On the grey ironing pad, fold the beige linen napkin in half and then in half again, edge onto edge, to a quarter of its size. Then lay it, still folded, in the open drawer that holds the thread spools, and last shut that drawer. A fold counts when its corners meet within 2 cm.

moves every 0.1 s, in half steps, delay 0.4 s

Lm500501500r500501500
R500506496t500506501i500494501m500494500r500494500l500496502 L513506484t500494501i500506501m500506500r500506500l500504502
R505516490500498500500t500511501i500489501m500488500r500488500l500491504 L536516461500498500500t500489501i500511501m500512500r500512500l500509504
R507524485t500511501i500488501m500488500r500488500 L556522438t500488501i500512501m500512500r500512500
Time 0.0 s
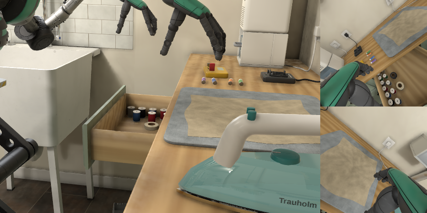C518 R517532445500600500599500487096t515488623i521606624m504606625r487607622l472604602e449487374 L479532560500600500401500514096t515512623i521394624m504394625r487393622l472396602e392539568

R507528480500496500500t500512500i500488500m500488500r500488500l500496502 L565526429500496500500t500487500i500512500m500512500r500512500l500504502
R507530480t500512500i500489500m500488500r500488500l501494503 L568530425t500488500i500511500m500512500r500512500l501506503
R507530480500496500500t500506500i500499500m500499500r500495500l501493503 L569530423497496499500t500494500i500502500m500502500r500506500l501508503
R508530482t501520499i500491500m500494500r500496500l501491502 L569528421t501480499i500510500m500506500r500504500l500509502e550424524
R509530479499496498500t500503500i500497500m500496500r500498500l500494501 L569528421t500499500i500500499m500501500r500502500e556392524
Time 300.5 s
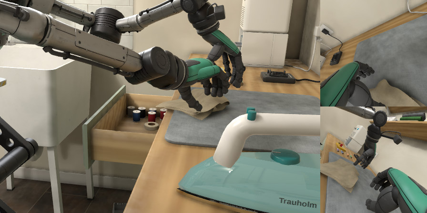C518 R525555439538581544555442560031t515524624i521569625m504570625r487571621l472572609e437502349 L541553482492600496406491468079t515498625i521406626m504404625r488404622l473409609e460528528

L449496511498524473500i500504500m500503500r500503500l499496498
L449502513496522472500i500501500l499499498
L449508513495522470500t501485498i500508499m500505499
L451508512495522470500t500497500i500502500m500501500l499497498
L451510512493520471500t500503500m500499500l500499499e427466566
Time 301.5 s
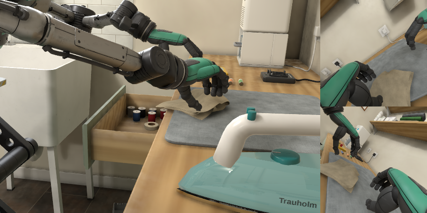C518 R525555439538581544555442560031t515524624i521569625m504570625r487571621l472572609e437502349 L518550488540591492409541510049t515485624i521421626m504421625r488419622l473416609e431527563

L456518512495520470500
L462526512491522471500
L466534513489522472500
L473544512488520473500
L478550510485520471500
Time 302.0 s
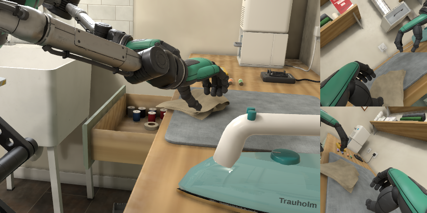C518 R524555439538581544555442560031t515524624i521569625m504570625r487571621l472572609e437502349 L506553490562576480428565524052t515487624i521420626m504420625r488419622l473417609e415512575

L481554507483520472500
L484556504483522472500
L500552496485518476500
L521544488489514481500
L533524479494508489500
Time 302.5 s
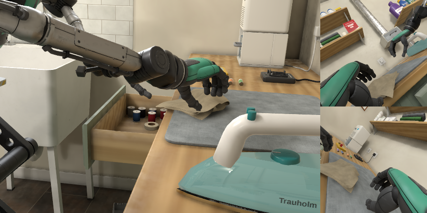C518 R525555439538581544555442560031t515524624i521569625m504570625r487571621l472572609e437502349 L498563492573556460452583529052t515487624i521420626m504420625r488419622l473417609e411510576

L534506477
L532494477
L528490479e517516489
L522482485
L514472491
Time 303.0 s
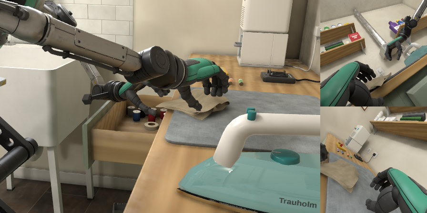C518 R525555439538582544555442560031t515524624i521569625m504570625r487571621l472572609e437502349 L502573489575539446470592525052t515487624i521420625m504420625r488419622l473417609e411529571

L507462495
L501464497
L499470498
L500478500
L500488500
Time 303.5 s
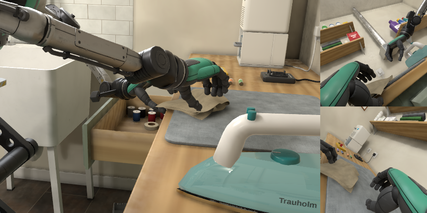C518 R525555439538582544555442560031t515524624i521569625m504570625r487571621l472572609e437502349 L508568485575539446470592525052t515487624i521420626m504420625r488419622l473417609e414532569

hold
hold
hold
Lt500495500i500505500m500505500r500505500l500506500
hold
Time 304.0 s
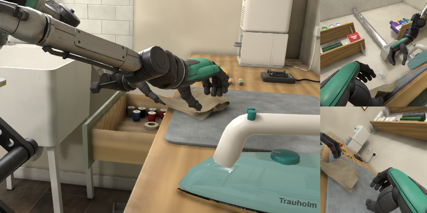C518 R525555439538582544555442560031t515524624i521569625m504570625r487571621l472572609e437502349 L508563485575539446470592525052t515487624i521420625m504420625r488419622l473417609e414528570

Lt500495500i500505500m500505500r500505500l500506500
Lt500496500i500505500m500505500r500505500l500506500
Lt500496500i500505500m500505500r500506500l500506500
Lt500496500i500506500m500505500r500506500l500505500
Lt500496500i500506500m500505500r500506500l500505500
Lt500496500i500506500m500505500r500506500l500505500
Lt500496500i500506500m500505500r500506500l500505500
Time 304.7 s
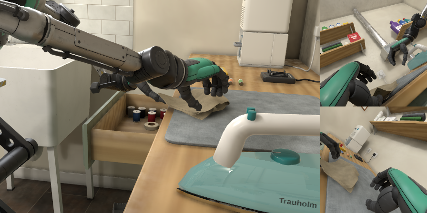C518 R525555439538582544555442560031t515524624i521569625m504570625r487571621l472572609e437502349 L508563485575539446470592525040t515481624i521426626m504426625r488425622l473425609e414528570

Lt500495500i500506500m500505500r500506500l500505500
Lt500495500i500506500m500505500r500506500l500505500
Lt500495500i500506500m500505500r500506500l500504500
Lt500495500i500506500m500505500r500506500l500504500
Lt499495500i500506500m500505500r500506500l500504500
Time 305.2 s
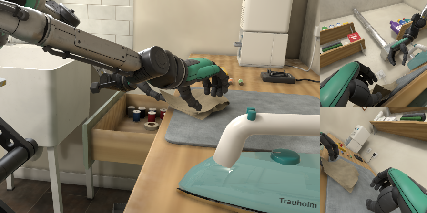C518 R525555439538582544555442560031t515524624i521569625m504570625r487571621l472572609e437502349 L508563485575539446470592525026t515476624i521435626m504434625r488434622l473433609e414528570

Lt499495500i500507500m500505500r500506499l500504500
Lt500495500i500507499m500505500r500506499l500504500
Lt500494500i500506499m500505500r500505500l500505500
Lt500494500i500504499m500505500r500504500l500505500
Lt500493500m500506500l500505500
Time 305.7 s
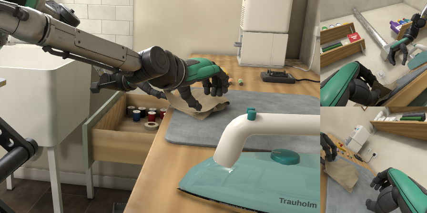C518 R525555439538582544555442560031t515524624i521569625m504570625r487571621l472572609e437502349 L508563485575539446470592525009t515468625i521445626m504443625r488445622l473440609e414528570

Lt500494498m500502499l500505500
Lt501486495i499508497m500504497
Lt502479492i499512495m500506496
L498500501t502477492i499513495m500507497
L498504501
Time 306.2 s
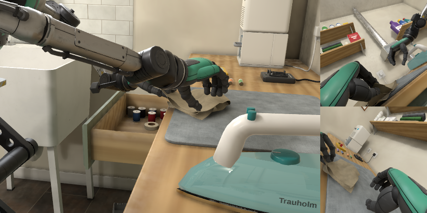C518 R525555439538582544555442560031t515524624i521569625m504570625r487571621l472572609e437502349 L508563485575539446470592525000t515464626i521449626m504448626r488452622l472447609e414528570

L498506501
L498506501i496510496
L497506503
L497506503
L499506503
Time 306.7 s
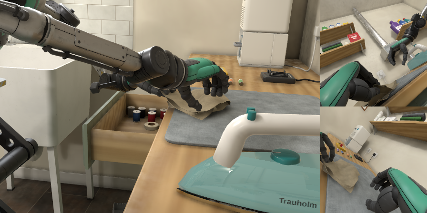C518 R525555439538582544555442560031t515524624i521569625m504570625r487571621l472572609e437502349 L508563485575539446470592525000t515463625i524452625m503449626r488453621l472451609e414528570

L498504501
L498504501
L496504501
L498506501
L498506501
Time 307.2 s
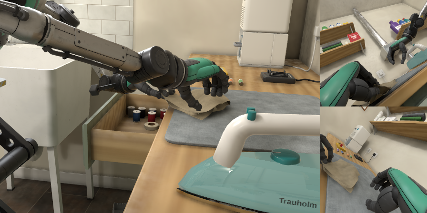C518 R525555439538582544555442560031t515524624i521569625m504570625r487571621l472572609e437502349 L507565485575539446470592525000t514463625i522451625m503449626r488453621l472451609e414529570

L498506501
L497506503
hold
L498502501
L500502500
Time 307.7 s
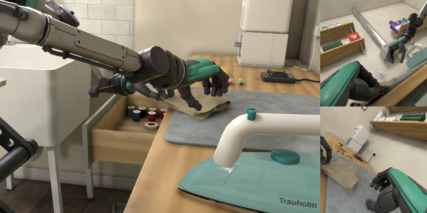C518 R525555439538582544555442560031t515524624i521569625m504570625r487571621l472572609e437502349 L507566486575539446470592525000t514463625i522451625m503449626r488453621l472451609e414529570

hold
hold
hold
L496500501
L494500500
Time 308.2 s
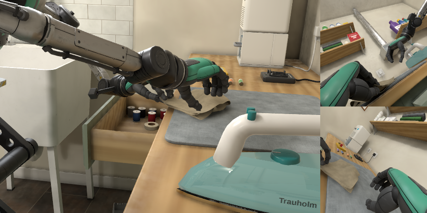C518 R525555439538582544555442560031t515524624i521569625m504570625r487571621l472572609e437502349 L506568486575539446470592525000t514463625i522451625m503449626r488453621l472451609e414529570

L490500502
L486500503
L482502504
L480502503
L478500504
L478500504
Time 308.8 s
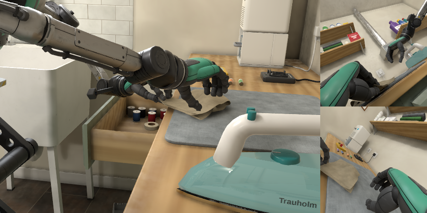C518 R525555439538582544555442560031t515524624i521569625m504570625r487571621l472572609e437502349 L505568486575539446470592525000t514463625i522451625m503449626r488453621l472451609e413529570

L482502504
L486502503
L488502502
L490500502
L494500500
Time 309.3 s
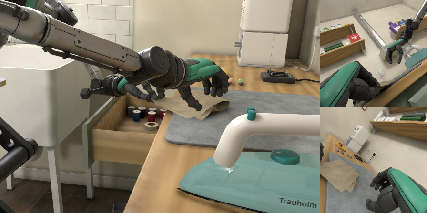C518 R525555439538581544555442560031t515524624i521569625m504570625r487571621l472572609e437502349 L500568487575539446470592525000t514463625i522451625m503449626r488453621l472451609e412526572

hold
hold
hold
L505490502492500490500
L510480503484500480500
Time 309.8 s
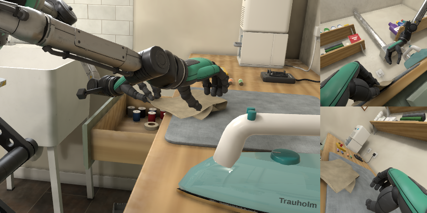C518 R525555439538581544555442560031t515524624i521569625m504570625r487571621l472572609e437502349 L497569488575539446470592525000t514463625i522451625m503449626r488453621l472451609e411525572

L511478502483500477500
L509482501483500478500
L504488500489500487500
L502494499496500495500t503477492
hold
hold
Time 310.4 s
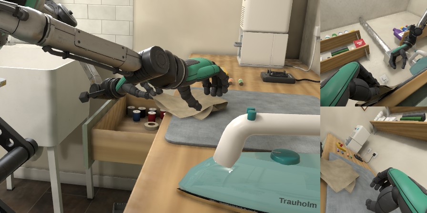C518 R525555439538582544555442560031t515524624i521569625m504570625r487571621l472572609e437502349 L499566488577529444478596519000t514463625i522451625m503450626r488453621l472451609e411529571

hold
R508502514493506509500t500502500i500498500m500497500r500497500l500497500 L500494500501500502500
R515506529485510516500t500505500i500496500m500495500r500495500l500495500e525490531 L498490501501500504500
R520506537481512522500i500496500r500495500l500495500 L499486503503500503500
R522506537478514521500t500504500i500496500m500496500r500496500l500496500 L497486503503500503500
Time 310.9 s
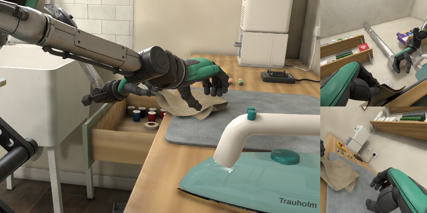C518 R525555439538581544555442560031t515524624i521569625m504570625r487571621l472572609e437502349 L500563488579519442486598513000t514463626i522451625m503450626r488453621l472451609e412532569

R520506535478514521500t500503500i500498500m500499500 L497486503504500505500
R519510533479514523500t502516495i500492497m500495498 L496486501
R521512533479514523500t500501500i500499500m500499500e531486572 L498484501503500503500
R520520531479512523500t501510497i500494499m500496499e528510569 L498486501501500504500
R517532528481510524500t499493502i500503501m500501501 L499486503502500506500
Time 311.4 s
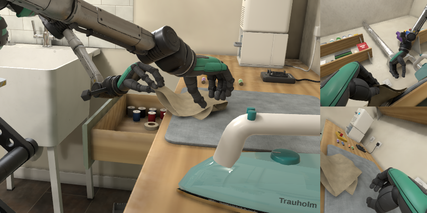C518 R528558446528592528568461562020t515529624i521564625m504564625r487564621l472566609e443497358 L499561488579523443483597515000t514463626i522451625m503450626r488453621l472451609e412528571

R515536522483508523500i500503501 L499486503504500505500
R513534518485506518500i500504501m500502501 L498488501
R509526514489504515500t500497501 L498492501503500501500
R504514509493502509500 L498494501501500502500
hold
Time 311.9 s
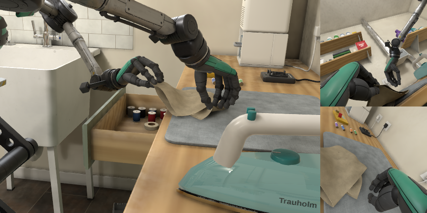C518 R532563452511599510579485559007t516538622i521559624m504561624r487564621l472566609e450495376 L499558489578527443480596517000t514462626i522451625m503450626r488453621l472451609e411523573

hold
L499500498
hold
hold
hold
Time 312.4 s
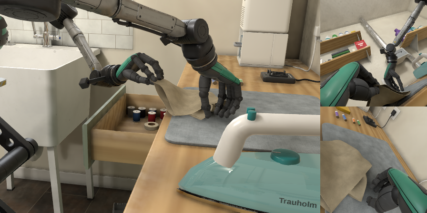C518 R534568455499600501582500558017t515531624i521563625m504563625r487564621l472566609e453500387 L499556489577529444478596519000t514462626i522451625m503450626r488453621l472451609e411520574

R500500500
R500506500
R500510500
R500508500
R500504500
R496502501
R493502505
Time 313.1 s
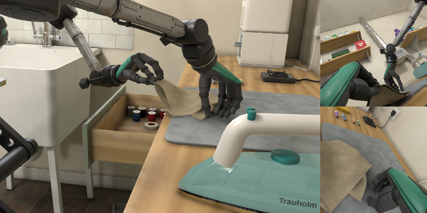C518 R534569455500600501582500557017t515531624i521563625m504563625r487564621l472566609e453500387 L499556489577529444478596519000t514462626i522451625m503450626r488453621l472451609e411520574

R491500505
R490500508
R489500511
R487502511
R487502511
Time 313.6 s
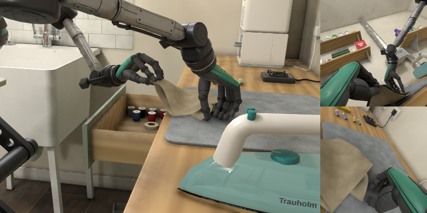C518 R534570455500600501582500557017t515531624i521563625m504563625r487564621l472566609e453500387 L499556489577529444478596519000t514462626i522451625m503450626r488453621l472451609e411520574

R487502511
R486500514
R485500512t501499500
R485502512
R487500511
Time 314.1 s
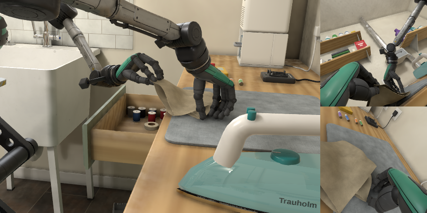C518 R531570458500600501582500557017t515531624i521563625m504563625r487564621l472566609e453499387 L499556489577529444478596519000t514462626i522451625m503450626r488453621l472451609e411520574

R487500511
R489500511t501498501
R492500507
R494500507
hold
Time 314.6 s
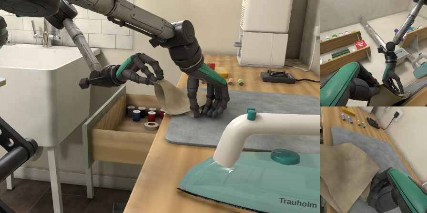C518 R527570461500600501582500557017t514531624i521563625m504563625r487564621l472566609e453497387 L499556489577529444478596519000t514462626i522451625m503450626r488453621l472451609e411520574

hold
Rt502500500
R498502501
R496502501
R493500503
